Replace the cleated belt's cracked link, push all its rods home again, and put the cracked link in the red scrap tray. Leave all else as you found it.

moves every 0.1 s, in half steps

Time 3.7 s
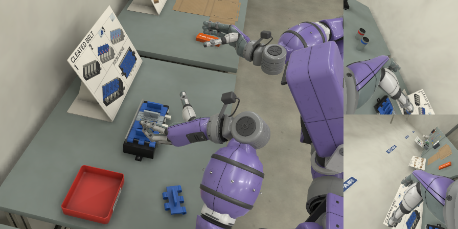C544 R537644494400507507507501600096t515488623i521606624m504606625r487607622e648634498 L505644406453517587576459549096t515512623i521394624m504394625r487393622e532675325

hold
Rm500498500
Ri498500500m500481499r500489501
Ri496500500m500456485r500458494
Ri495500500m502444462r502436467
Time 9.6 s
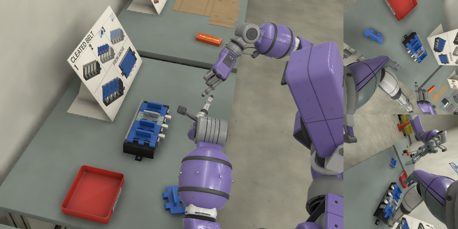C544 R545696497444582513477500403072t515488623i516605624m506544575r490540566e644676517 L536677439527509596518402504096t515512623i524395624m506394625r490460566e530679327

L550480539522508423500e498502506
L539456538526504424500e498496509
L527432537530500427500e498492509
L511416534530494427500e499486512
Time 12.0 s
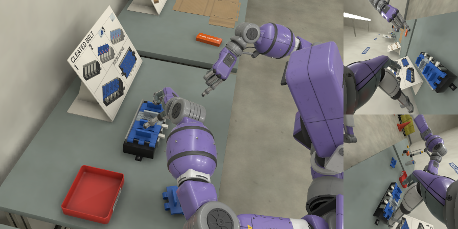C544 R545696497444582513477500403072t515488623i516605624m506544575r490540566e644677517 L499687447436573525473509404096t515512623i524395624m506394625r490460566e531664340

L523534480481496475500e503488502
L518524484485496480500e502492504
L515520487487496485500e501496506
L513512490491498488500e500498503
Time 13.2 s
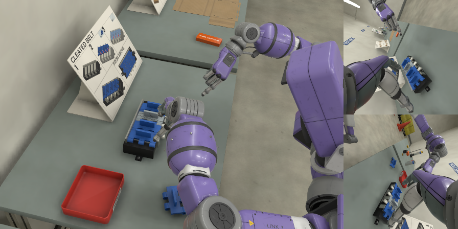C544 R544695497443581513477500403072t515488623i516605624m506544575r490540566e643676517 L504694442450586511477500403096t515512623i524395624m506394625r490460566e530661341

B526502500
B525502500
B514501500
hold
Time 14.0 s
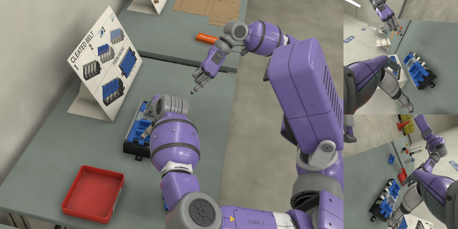C544 R535696500444582513477500403072t515488623i516605624m506544575r490540566e635676520 L495695445451586512477500403096t515512623i524395624m506394625r490460566e522661343

hold
hold
hold
hold
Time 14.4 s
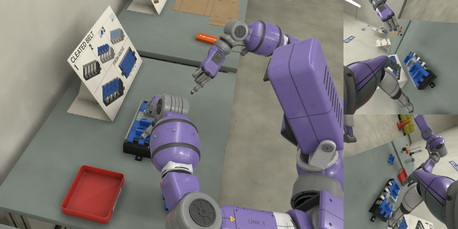C544 R535696500444582513477500403072t515488623i516605624m506544575r490540566e635676520 L496695445451586512477500403096t515512623i524395624m506394625r490460566e522661343

R498502499t500505501i499495501 L500504503t500495501i500509501m500506500
R498504499t500511501i499489501 L498510506t500489501i500514501m500511500
R497508498t500511501i500489501 L495520513t500489501i500514501m500512500
R495512496t500513500i500488500 L493528522t500487500i500511500m500512500
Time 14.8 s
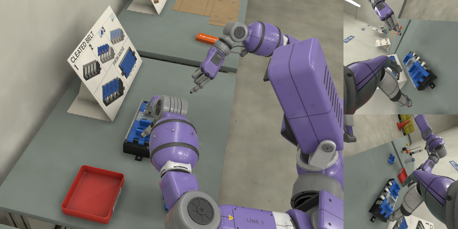C544 R535697499444582513477500403056t515498624i515594625m506544575r490540566e634677520 L495698447451586512477500403080t515501624i524409626m506405625r490460566e521662345

R492516494t500512500i500487500 L491538528t500488500i500511500m500512500
R489520494t500513500i500487500 L488546534t500487500i500511500m500512500
R488524493t500514500i500487500 L486556540t500487500i500511500m500512500
R486528492t500512500i500488500 L487558543500500500500t500488500i500512500m500512500e495522542
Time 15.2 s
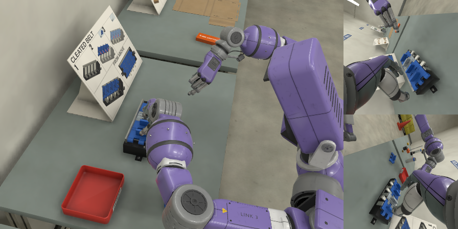C544 R532702498444582513477500403032t515514624i515578625m506544575r490540566e633677520 L492708455451586511477500403050t515486624i524422626m506420625r490460566e520668352

R483532489t500510500i500488500 L486554540t500490500i500512500m500512500
R481538488t500509500i500495500 L487552536500500500500t500491500i500508500m500512500
R480540487t500507500i500496500 L489542530t500491500i500506500m500505500
R480540487t500502500i500497500 L494530523t500497500m500505500
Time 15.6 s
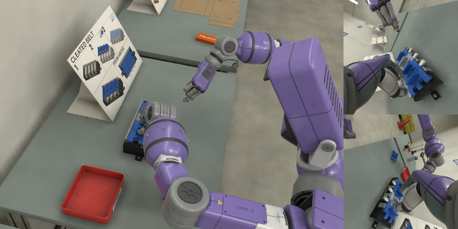C544 R528710495444582513477500403018t515524624i515570625m506544575r490540566e631677520 L490718462451587511477500403028t515475624i524433626m506432625r490460566e519673360

R480540487t500499500i500499500 L496522515t500497500
R480540487t501506499i501492499m500500499r500500499 L495512509i500502499
R481540488t500502500i500499500 L499506504t501491498i499505498m500504498r500500498
R483536489t500506499i500495499e479510501 Lt500499500i500501500m500501500r500500499
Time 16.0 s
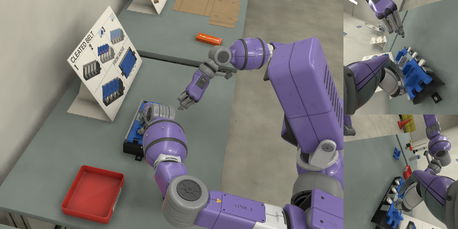C544 R524719492444582513477500403013t516527624i516566625m506544574r490540566e627678520 L489721464451586511477500403019t516470624i523437624m506436625r490460565e519675363

R483532489t499498500i499502500m500500501e480510500 Lt500495499i500502500m500503499
R485528490500500500500r500500501e484506500 Lt499502501i501497501m501499501r500500501
R488524493e484504500
R490522497
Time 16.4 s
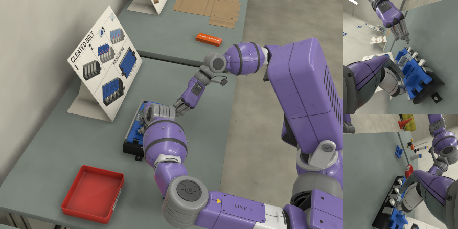C544 R521725490444582513477500403015t515526624i515567625m506544575r490540566e623679520 L489721464451586511477500403021t515471624i524435625m507435625r490460566e519675363

R490520500 Lm500499500
R490518500
R491516498
R492516501
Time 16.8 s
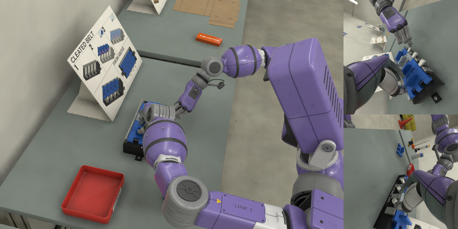C544 R519728490444582513477500403015t515525624i515567625m506544575r490540566e620680520 L489721464451586511477500403022t515472625i524435625m507435625r490460566e519675363

R490516503
R490516503
R490516503
R490516503
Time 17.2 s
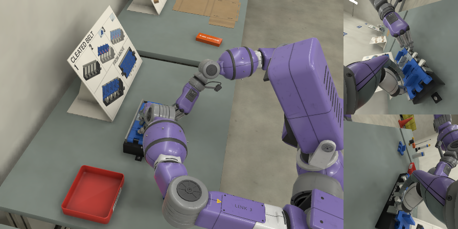C544 R516732491444582513477500403015t515525624i515567625m506544575r490540566e618681520 L489721464451586511477500403022t515472625i524435625m507435625r490460566e519675363

R492514501
R492512501
R494508501
R497506500
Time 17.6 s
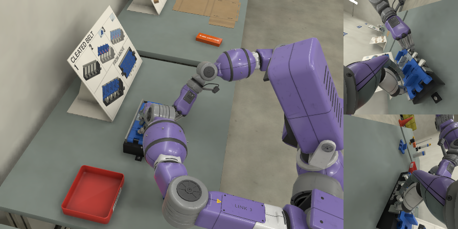C544 R515734491444582513477500403015t515525624i515567625m506544575r490540566e616681520 L489721464451586511477500403022t515472625i524435625m507435625r490460566e519675363

hold
hold
hold
R500496503
R501494506
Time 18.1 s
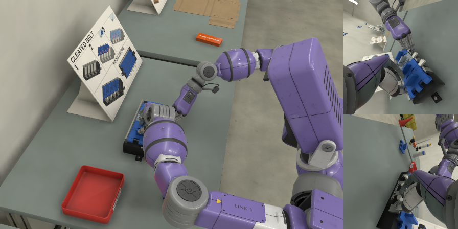C544 R515734492444582513477500403015t515525624i515567625m506544575r490540566e616681520 L489721464451586511477500403022t515472625i524435625m507435625r490460566e519675363

R501494506
hold
R500500500
hold
Rt500502500i500499500
Rt500508500i500494500
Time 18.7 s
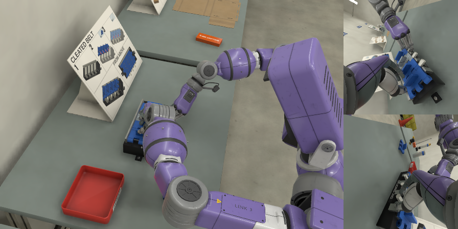C544 R515734492444582513477500403014t515526624i515567625m506544575r490540566e616681520 L489721464451586511477500403022t515472625i524435625m507435625r490460566e519675363

Rt500511501i501490501
Rt500504500i500496500
Rt501510497i501490497m500500498r500500498
Rt503523491i504478490m500500497r500500497
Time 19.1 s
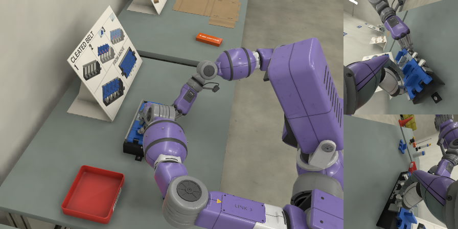C544 R515734492444582513477500403003t515534624i516560625m506544574r490540566e616681520 L489721464451586511477500403022t515472625i524435625m507435625r490460566e519675363

Rt504534483i506468483
Rt505534483i507467482m500500497r500500497
Rt505534482i506466481m500500497r500500497
R507500498m500500497
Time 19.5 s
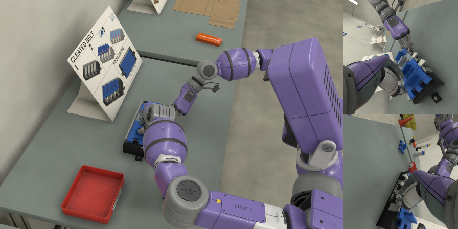C544 R515734492444582513477500403001t515536623i516560625m506544570r490540562e616681520 L489721464451586511477500403022t515472625i524435625m507435625r490460566e519675363

R515500497t505533483m500500497r500500497
R529500495t505532484i507467483m500500497
R543500491t504530485i506469484m500500497r500501497
R550500488t504529486i506470485m500500497r500501497
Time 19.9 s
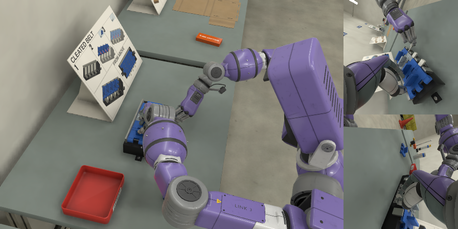C544 R522734490444582513477500403001t515536623i516560625m506544567r490541559e622681520 L489721464451586511477500403022t515472625i524435625m507435625r490460566e519675363

R553500488t504528487i506471486m500500497
R551500490t503527488i505472486m500500497r500501498
R546500490t503526488i505473487
R533500493m500501498r500501499
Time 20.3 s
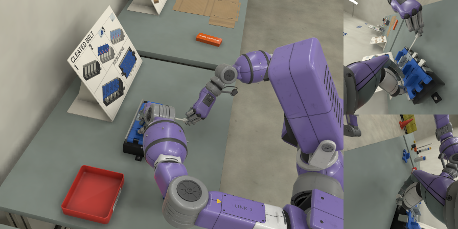C544 R533734488444582513477500403001t515536623i516560625m506544563r490542556e633682520 L489721464451586511477500403022t515472625i524435625m507435625r490460566e519675363

R521500496t504525489r500501499
R510500497
hold
hold
R500502500t502520492i503479491
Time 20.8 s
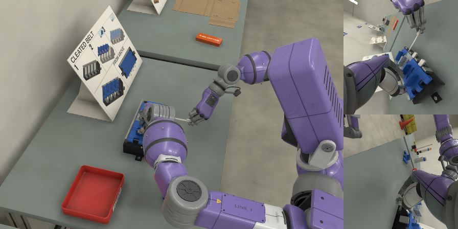C544 R535734488444582513477500403002t515536623i516560625m506545562r490543555e636683520 L489721464451586511477500403022t515472625i524435625m507435625r490460566e519675363

Rt501507498i501493498
R500502500t500499500i501500500
R500502500t500499500i500501500
R500504500t500499500i500502500
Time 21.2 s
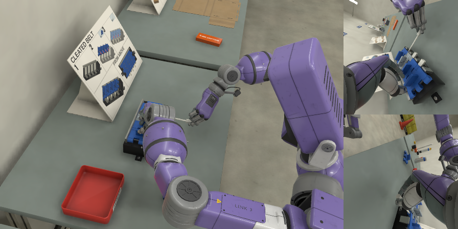C544 R535734488444582513477500403005t515534624i516561625m506545562r490543555e636683520 L489721464451586511477500403022t515472625i524435625m507435625r490460566e519675363

R500502500t500498500i500502500
R497494500t500493500i500506500m500500502r500499502
R494482501t500492500i499506500r500499505
R490464500t500494500i499504500m500498507r500498508
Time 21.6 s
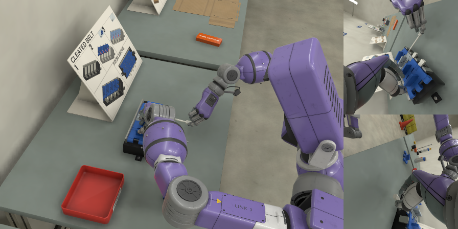C544 R534733488444582513477500403013t515528624i516567625m506545564r490542557e635683520 L489721464451586511477500403022t515472625i524435625m507435625r490460566e519675363

R481454495m500498508r500498507e480492502
R458464479m500499507r500499505e453488504
R436482465500498500500m500500505r500500503e428484502
R434494461r500500502e423484498
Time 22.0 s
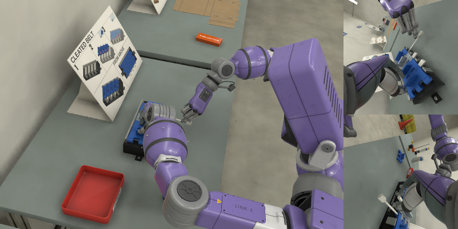C544 R526725484444582513478500402015t515526624i515568625m506543572r490540565e626680520 L490720464451586511477500403022t515472625i524435625m507435625r490460566e519675363

R445502467500500500500m500500502e434490494
R459514481
R469524494
R477528500
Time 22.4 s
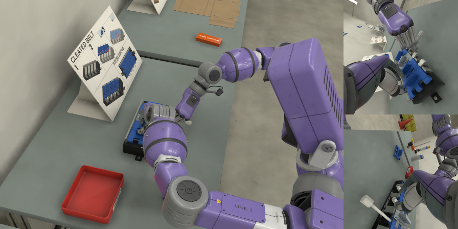C544 R516728479444582513478500402015t515526624i515568625m506543574r490540566e615679519 L489721464451586511477500403022t515472625i524435625m507435625r490460566e519675363

R480530502
R485526503
R490520503
R496510502
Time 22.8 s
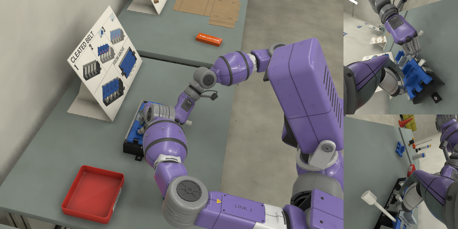C544 R512733479444582513478500402015t515525624i515568625m506543574r490540566e611680519 L489721464451586511477500403022t515472625i524435625m507435625r490460566e519675363

R499504502
hold
hold
Rt501501501i500498500
Rt500503501i500495500
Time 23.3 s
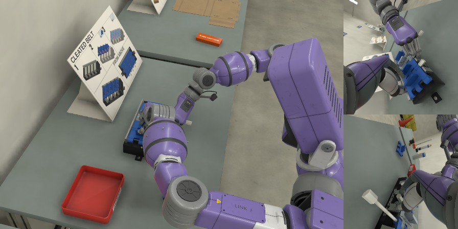C544 R512734480444582513478500402015t515526624i515567625m506543574r490540566e611680519 L489721464451586511477500403022t515472625i524435625m507435625r490460566e519675363

Rt500504500
Rt500505500i500495500
Rt500505500i500495500
Rt500504500i500495500
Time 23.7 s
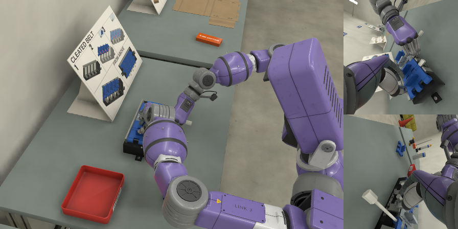C544 R512734480444582513478500402006t515531625i515561626m506543574r490540566e611680519 L489721464451586511477500403022t515472625i524435625m507435625r490460566e519675363

Rt500505500i501495500
Rt500505500i500499500
Rt501508497i502491497
Rt502522491i504477490m500500498r500500498
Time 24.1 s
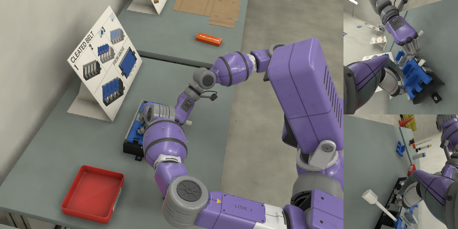C544 R512734480444582513478500402003t515534625i516560626m506543574r490540566e611680519 L489721464451586511477500403022t515472625i524435625m507435625r490460566e519675363

Rt504533483i507465481m500500497r500500497
Rt505536481i507464479m500500497
Rt505535482i507464479m500500497r500500497
Rm500500497r500500497
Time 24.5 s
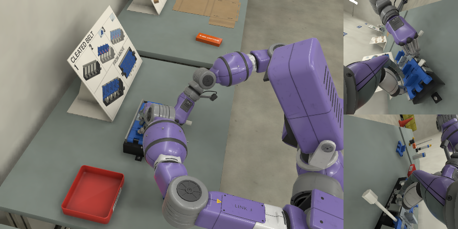C544 R512734480444582513478500402001t515535624i516559625m507544570r490540562e611680519 L489721464451586511477500403022t515472625i524435625m507435625r490460566e519675363

Rm500500497
Rm500500497r500501497
hold
Rm500500497r500497502
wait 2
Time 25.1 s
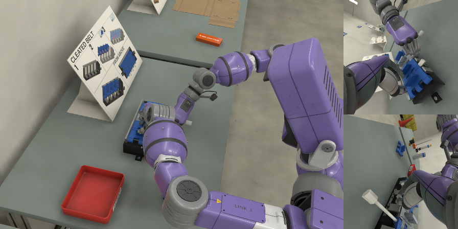C544 R512734480444582513478500402001t515535624i516559625m507544566r490538561e611680519 L489721464451586511477500403022t515472625i524435625m507435625r490460566e519675363

Rr501497503
Rr501497503
Rr501497503
hold
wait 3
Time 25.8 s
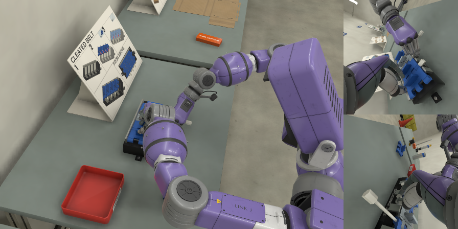C544 R512734480444582513478500402001t515535624i516559625m507544565r491534565e611680519 L489721464451586511477500403022t515472625i524435625m507435625r490460566e519675363

R510500497
R522500494 L500500503
R543498491 L504498511
R558498487 L507498523
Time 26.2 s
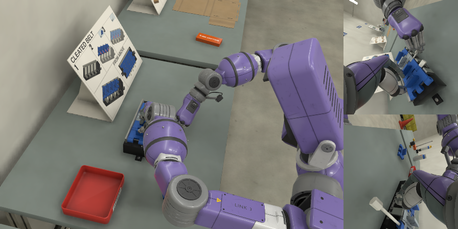C544 R519734478444582513478500402001t515535624i516559625m507544565r491534565e616680519 L490721465451586511477500403022t515472625i524435625m507435625r490460566e519675364

R567500486 L514496544
R568502485 L521496564e516494561
R568500485 L525494578e524490577
R565500485 L526494584
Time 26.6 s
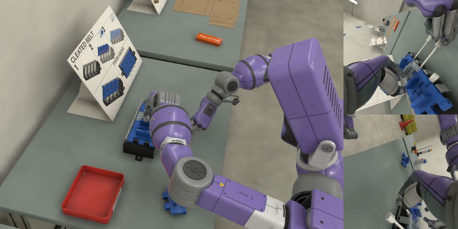C544 R534734475444582513478500403001t515535624i516559625m507544565r491534565e629681520 L494720480451587511477500403022t515472625i524435625m507435625r490460566e523674376

R547500489 L521504570
R528500494 L514518547
R514502495 L506530525e509534525
L503536510
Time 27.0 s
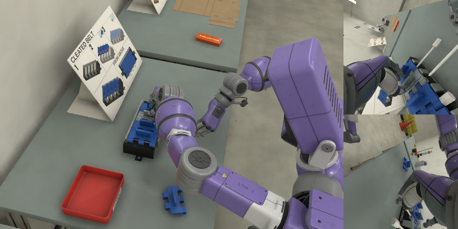C544 R539734473444582513478500403001t515535624i516559625m507544565r491534565e636683520 L497724489451587511477500403022t515472625i524435625m507435625r490460566e527678388

L500534503
L500526500
L500514500
hold
